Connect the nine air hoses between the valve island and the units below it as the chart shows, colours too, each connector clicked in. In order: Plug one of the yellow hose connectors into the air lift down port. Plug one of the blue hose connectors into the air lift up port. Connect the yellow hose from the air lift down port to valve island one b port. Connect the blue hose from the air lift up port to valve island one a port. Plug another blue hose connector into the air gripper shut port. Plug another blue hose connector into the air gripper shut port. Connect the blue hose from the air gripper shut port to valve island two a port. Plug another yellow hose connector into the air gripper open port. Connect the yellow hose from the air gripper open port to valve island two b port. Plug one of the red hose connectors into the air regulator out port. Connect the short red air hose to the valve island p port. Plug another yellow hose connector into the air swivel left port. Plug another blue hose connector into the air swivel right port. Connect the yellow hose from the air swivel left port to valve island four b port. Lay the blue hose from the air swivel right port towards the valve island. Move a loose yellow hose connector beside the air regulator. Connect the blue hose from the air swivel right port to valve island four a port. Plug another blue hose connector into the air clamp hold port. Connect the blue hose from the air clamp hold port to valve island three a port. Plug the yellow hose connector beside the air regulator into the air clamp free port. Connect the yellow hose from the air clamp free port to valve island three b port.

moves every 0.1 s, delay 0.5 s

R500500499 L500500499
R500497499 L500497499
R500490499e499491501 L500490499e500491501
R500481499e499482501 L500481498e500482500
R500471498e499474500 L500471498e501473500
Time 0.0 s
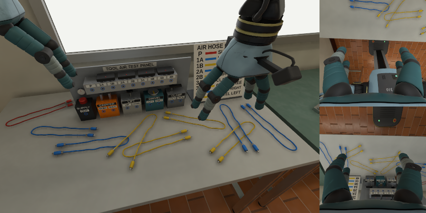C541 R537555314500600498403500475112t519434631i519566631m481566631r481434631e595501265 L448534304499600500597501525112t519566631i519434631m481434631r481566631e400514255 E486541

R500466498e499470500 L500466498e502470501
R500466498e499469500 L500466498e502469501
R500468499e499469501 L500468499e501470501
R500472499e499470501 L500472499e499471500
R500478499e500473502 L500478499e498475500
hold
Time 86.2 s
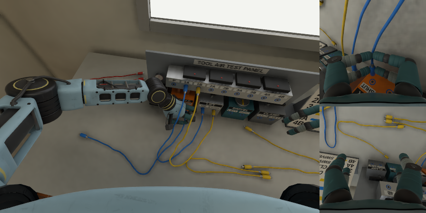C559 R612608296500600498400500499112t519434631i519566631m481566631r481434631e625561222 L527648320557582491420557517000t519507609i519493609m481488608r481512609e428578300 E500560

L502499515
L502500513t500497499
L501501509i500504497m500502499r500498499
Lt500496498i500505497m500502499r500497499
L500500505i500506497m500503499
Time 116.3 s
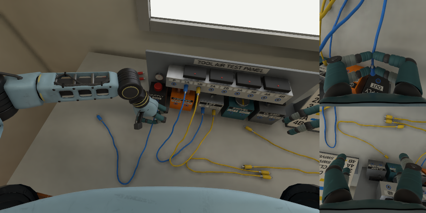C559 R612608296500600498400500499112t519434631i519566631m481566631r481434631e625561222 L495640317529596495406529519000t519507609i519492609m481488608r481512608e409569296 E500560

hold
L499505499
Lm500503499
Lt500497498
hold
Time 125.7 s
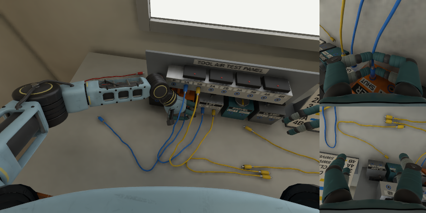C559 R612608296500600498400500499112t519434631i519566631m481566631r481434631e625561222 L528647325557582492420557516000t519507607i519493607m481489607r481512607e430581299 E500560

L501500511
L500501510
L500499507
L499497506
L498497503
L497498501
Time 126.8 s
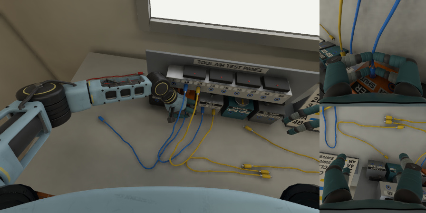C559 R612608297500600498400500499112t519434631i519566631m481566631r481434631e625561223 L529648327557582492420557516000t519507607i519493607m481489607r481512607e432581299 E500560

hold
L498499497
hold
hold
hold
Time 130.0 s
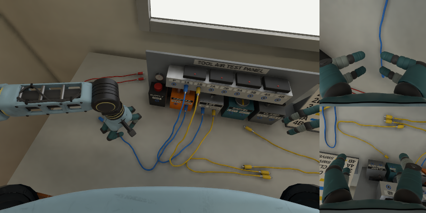C559 R612608296500600498400500499112t519434631i519566631m481566631r481434631e625561222 L467637306502600501425503434027t519522609i519478609m481478609r481522609e394567285 E500560

B500504491
B500510476
B500517459
B501522445
B501526435
B501529429
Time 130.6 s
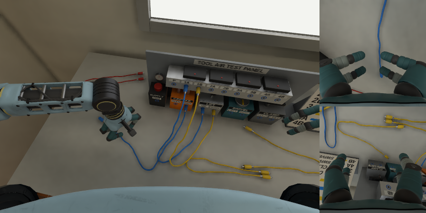C559 R612608296500600498400500499112t519434631i519566631m481566631r481434631e625561222 L466637306501600500426501433027t519522609i519478609m481478609r481522609e395567286 E500560

B501529428
B502527433
B501523443
B500518456
B500511472
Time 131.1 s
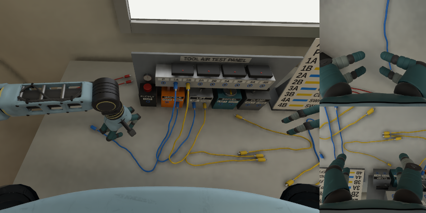C559 R612608296500600498400500499112t519434631i519566631m481566631r481434631e626561225 L466637306501600500426501433027t519522609i519478609m481478609r481522609e394567283 E500560

hold
hold
hold
hold
hold
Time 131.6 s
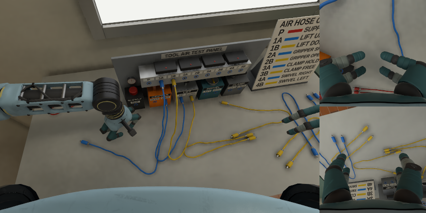C559 R613608296500600498400500499112t519434631i519566631m481566631r481434631e626561223 L467637306501600500426501433027t519522609i519478609m481478609r481522609e395567285 E500560

hold
hold
hold
L487502495500494500500
L473504490500488500500
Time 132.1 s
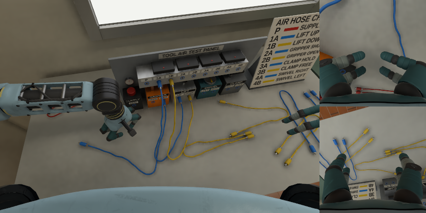C559 R612608296500600498400500499112t519434631i519566631m481566631r481434631e625561222 L466637306501600500426501433027t519522609i519478609m481478609r481522609e394567286 E500560

L455508485500480499500
L443511481500475499500
L435513480500472499500
L434513480499471500500
L438513481499472500500
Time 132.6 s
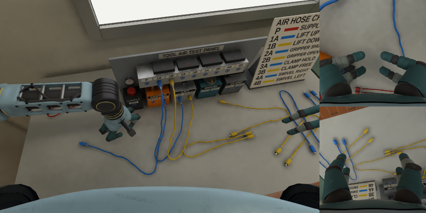C559 R612608296500600498400500499112t519434631i519566631m481566631r481434631e625561222 L465638305501600500428501431027t519522609i519478609m481478609r481522609e394567285 E500560

L446513483499475500500
L459515487499481500500
L472517491500486500500
L485514494
hold
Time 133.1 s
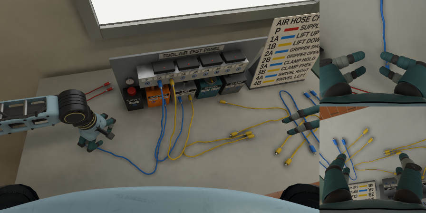C559 R612608296500600498400500499112t519434631i519566631m481566631r481434631e625561222 L444642299502600501454502411027t519522609i519478609m481478609r481522609e381564267 E500560

hold
hold
hold
L501510499500502500500t500495500i500505500m500505500r500495500
L501520498500503500500
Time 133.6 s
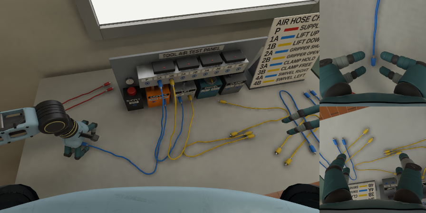C559 R612608296500600498400500499112t519434631i519566631m481566631r481434631e625561222 L431648295503600500475501403027t519522609i519478609m481478609r481522609e375560254 E500560

L501527498t500495500i500505500m500505500r500495500
L501527498t500495500i500505500m500505500r500495500
L500522498t500495500i500505500m500505500r500495500
L501516498t500495500i500505500m500505500r500495500
L500510499t500495500i500505500m500505500r500495500
L499509499t500495500i500505500m500499501r500501501
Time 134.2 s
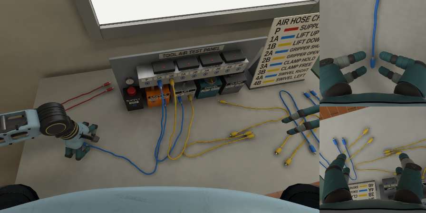C559 R612608296500600498400500499112t519434631i519566631m481566631r481434631e625561222 L431650295502600501474501403021t519518609i519481609m481481609r481519609e376561255 E500560

L499508499t500496501i500504501
Lt500496501i500504501
Lt500496501i500504501
L499506498t500500501i500500501
L499504498t500498498i500505497m500505498r500495498
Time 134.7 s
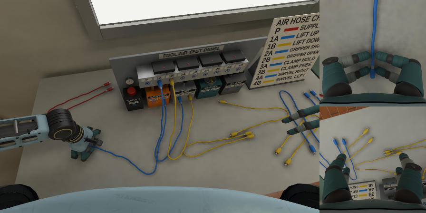C559 R612608296500600498400500499112t519434631i519566631m481566631r481434631e625561222 L431658295502600501473501404007t519511609i519488609m481487608r481513608e377564257 E500560

L499500498t500494496i500510493m500511494r500490494
L499493499t500491493i500514489m500514490r500486490
L499484499r500487491
L499474500m500513491r500487491
L499468499
L500469499
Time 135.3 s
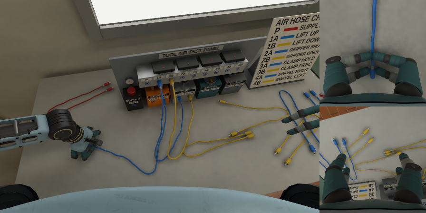C559 R612608296500600498400500499112t519434631i519566631m481566631r481434631e625561223 L431658295502600501473501404000t519507608i519492608m481487607r481513607e376564257 E500560

L500473499
L500482499
hold
hold
hold
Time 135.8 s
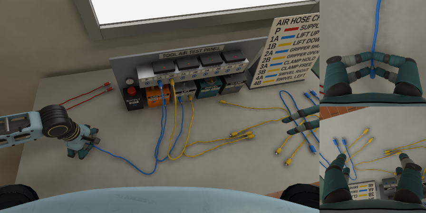C559 R612608296500600498400500499112t519434631i519566631m481566631r481434631e625561222 L431650295503600501473501404000t519506608i519493607m481488607r481511607e376561255 E500560

hold
L508489502500503501500
L518478505500507501500
L535466509500513501500e508501530
L548458513500518500500
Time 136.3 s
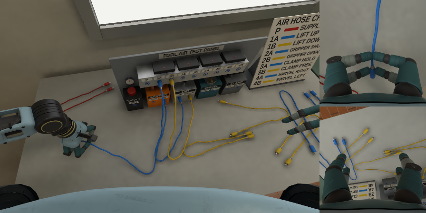C559 R612608296500600498400500499112t519434631i519566631m481566631r481434631e625561222 L431645295503600500473501404000t519506608i519493607m481488607r481511607e375559253 E500560

L560455516500522500500
L567456519500523501500
L571458520500524501500
L573459521500524501500
L573461522501524500500
L574463524501524500500
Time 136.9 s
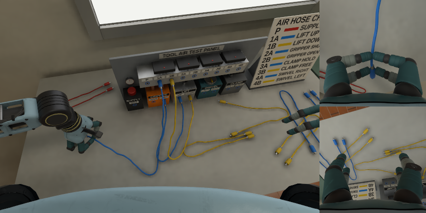C559 R612608296500600498400500499112t519434631i519566631m481566631r481434631e625561222 L439636297502600500463501407000t519506608i519493607m481488607r481511607e377559259 E500560

L574467525501524499500e567490552
L575470525501523499500
L576472526501523499500
L577475527501523499500i500513490
L577481527501524500500
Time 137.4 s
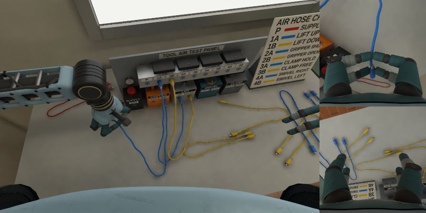C559 R612608296500600498400500499112t519434631i519566631m481566631r481434631e625561222 L465620305500600500436500423000t519506608i519493607m481488607r481511607e392561285 E500560

L576488526502524499500
L571500524502523499500
L562512521503521499500
L545523517503517499500
L527529514503512499500e532507497
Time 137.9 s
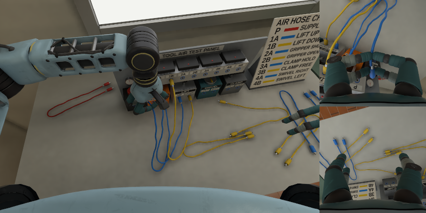C559 R612608296500600498400500499112t519434631i519566631m481566631r481434631e625561222 L494609316500600500416500446000t519506608i519493607m481488607r481511607e419557303 E500560

L513525512
L503516512
L499508511
L498503510
hold
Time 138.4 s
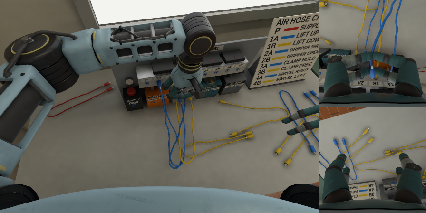C559 R612608296500600498400500499112t519434631i519566631m481566631r481434631e624561222 L520609325499600500404499473000t519506608i519493607m481488607r481511607e446556306 E500560

hold
hold
hold
L499500499
hold
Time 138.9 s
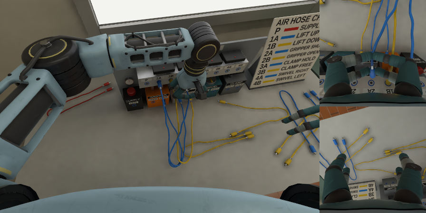C559 R612608296500600498400500499112t519434631i519566631m481566631r481434631e625561222 L523616330500600502402501478000t519506608i519493607m481488607r481511607e451558306 E500560

hold
L499499502500501500500
L499498505
L498498508500502500500
L498498510
L497499511
L497499512
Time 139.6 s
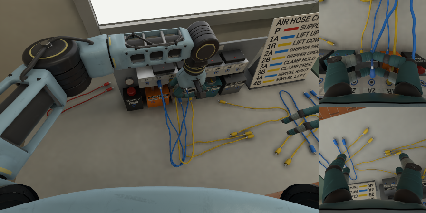C559 R612608296500600498400500499112t519434631i519566631m481566631r481434631e625561222 L523616331500600502402501478000t519506608i519493607m481488607r481511607e451558306 E500560

L497499512
L496500512
L496501511
L496502510
L497501508
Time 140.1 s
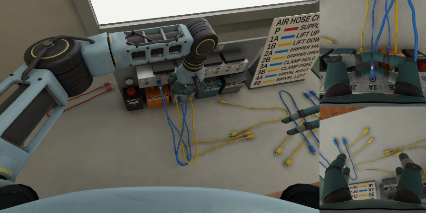C559 R612608296500600498400500499112t519434631i519566631m481566631r481434631e625561222 L523616334500600502402501480000t519506608i519493607m481488607r481511607e452558305 E500560

L498499505
L498499503
L499499500m500513490
L500500498
L500499496
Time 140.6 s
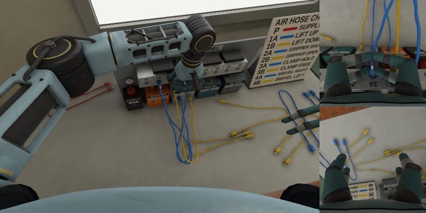C559 R612608297500600498400500499112t519434631i519566631m481566631r481434631e625561223 L522616338500600503402501480000t519506608i519493607m481488607r481511607e453558306 E500560

hold
hold
hold
hold
L500499497
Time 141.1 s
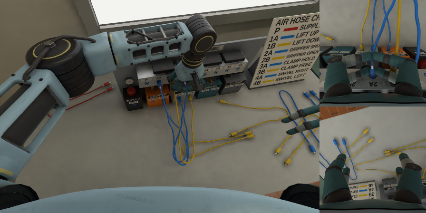C559 R612608296500600498400500499112t519434631i519566631m481566631r481434631e625561222 L522616337500600503402501480000t519506608i519493607m481488607r481511607e453558306 E500560

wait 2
L500498497t500493494i500510491m500511492r500489492
L500495496t500502498i500501497m500503497r500497497
L501487493500502500500t500511501i500489501m500494501r500507501
L501479489500506500500t500515502i500485502m500490502r500510502
L501476483500514500500t500514502i500484502m500489502r500511502
L500480477500523500500t500508500i500491501m500493501r500507501
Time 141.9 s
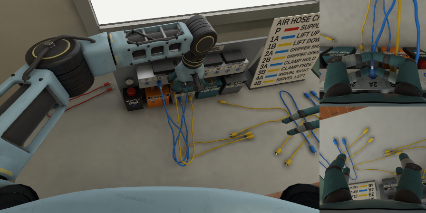C559 R612608296500600498400500499112t519434631i519566631m481566631r481434631e625561221 L523616336500600502402501480000t519506608i519493607m481488607r481511607e453558305 E500560

L499487469499531500500t500503500
L498493462498537500500e491495502
L497497460498539500500t500499500
L497499461498539500500
L497499468499533500500r500499500
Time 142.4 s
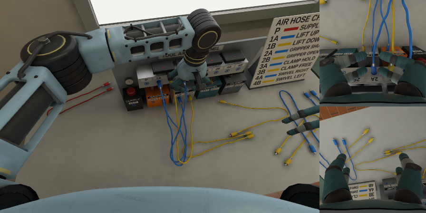C559 R612608296500600498400500499112t519434631i519566631m481566631r481434631e624561222 L523610333501600502401501488025t519521609i519480609m481479609r481521609e452556306 E500560

L497500475499527501500
L497500485499517501500
L498500492
L499500496499504500500
L499499498
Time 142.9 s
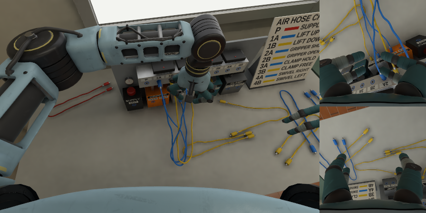C559 R612607296500600498400500499112t519434631i519566631m481566631r481434631e625561222 L523607320502600501406501534028t519522609i519478609m481478609r481523609e448554306 E500560

hold
hold
hold
hold
B499498500
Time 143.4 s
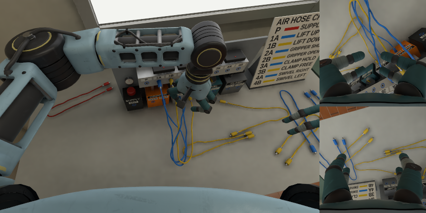C559 R612607296500600498400500499112t519434631i519566631m481566631r481434631e625561222 L523607316501600499415501552028t519522609i519478609m481478609r481522609e447554306 E500560

L499500499 B495491500
B490480500
B485470500
B480461500
B476453499
B473447499
B472444499
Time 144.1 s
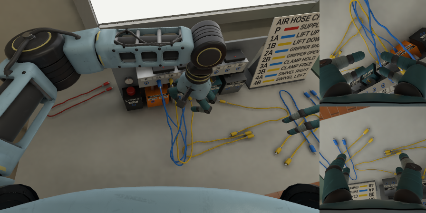C559 R612607296500600498400500499112t519434631i519566631m481566631r481434631e626561221 L523607315501600499415502552028t519522609i519478609m481478609r481522609e448554306 E500560

B471442500
B471442500
B472444500
B474449499
B477455499
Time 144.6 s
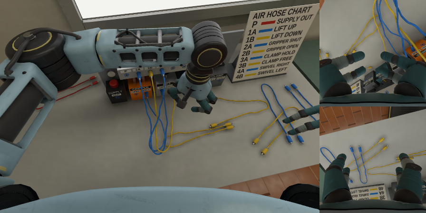C559 R612607296500600498400500499112t519434631i519566631m481566631r481434631e625561221 L523607315501600499415501552028t519522609i519478609m481478609r481522609e447554306 E500560

B481463500
B486472500
B491483500
hold
hold
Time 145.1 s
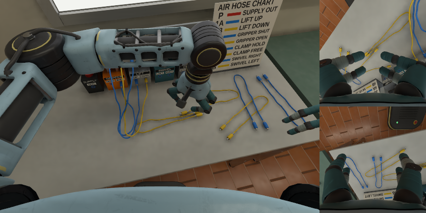C559 R612608296500600498400500499112t519434631i519566631m481566631r481434631e624561222 L522607316501600499415501552028t519522609i519478609m481478609r481522609e446554307 E500560

hold
hold
hold
hold
hold
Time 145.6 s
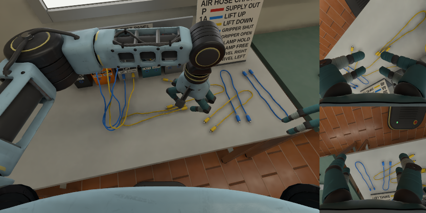C559 R611608297500600498400500498112t519434631i519566631m481566631r481434631e623561223 L521607316501600499415501552028t519522609i519478609m481478609r481522609e445554307 E500560

hold
L498502500500501500500
L498512505500507500500
L499526511500515500500
L500542521500524500500
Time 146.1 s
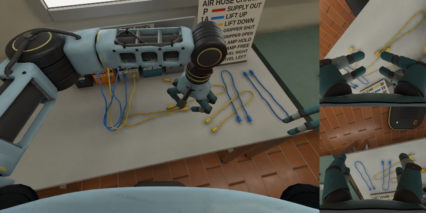C559 R612607296500600498400500499112t519434631i519566631m481566631r481434631e624561222 L523607316501600499415501552028t519522609i519478609m481478609r481522609e447554307 E500560

L500554528499530501500
L500561532500535500500
L499563533500537500500
L497561530501536500500
L496557525501534500500
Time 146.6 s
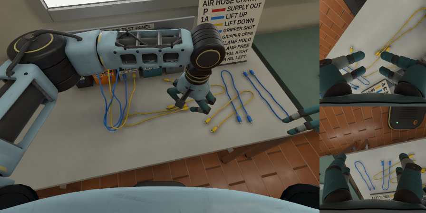C559 R612607296500600498400500499112t519434631i519566631m481566631r481434631e625561222 L523610317501600499418501557028t519522609i519478609m481478609r481522609e447555306 E500560

L497549518501527500500
L497540512501519500500
L498527507501511500500
hold
hold
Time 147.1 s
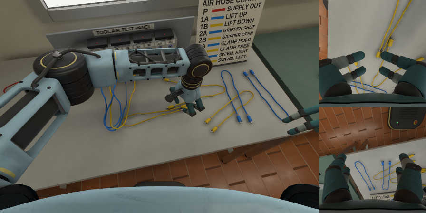C559 R612607296500600498400500499112t519434631i519566631m481566631r481434631e625561222 L523632329499600497449502586028t519522609i519478609m481478609r481522609e452565304 E500560

hold
hold
hold
L500510499t500495500i500505500m500505500r500495500
L500519499501499500500e508506495
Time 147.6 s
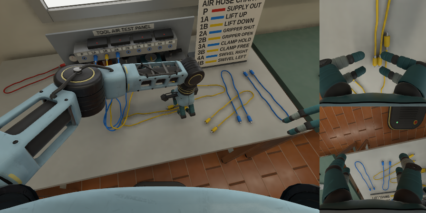C559 R612607296500600498400500499112t519434631i519566631m481566631r481434631e625561222 L522647334498600497473502596028t519522609i519478609m481478609r481522609e457571301 E500560

L501525497t500495500i500505500
L501523495t500495500i500505500m500505500r500495500
L501519491500499499500t500495500i500505500m500505500r500495500
L502516489t500495500i500505500m500505500r500495500
L501513490t500495500i500505500m500505500r500501501
L501512492t500495500i500505500m500505500
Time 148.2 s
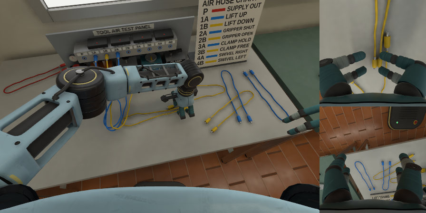C559 R612607296500600498400500499112t519434631i519566631m481566631r481434631e625561222 L522649334498600498473501596022t519518609i519480609m481481609r481519609e458572301 E500560

L500511494t500495500i500505500m500499500
Lt500495500i500505500
Lt500495501i500504501r500503504
Lt500496501i500504501
Lt500499500i500502499m500502500r500501502
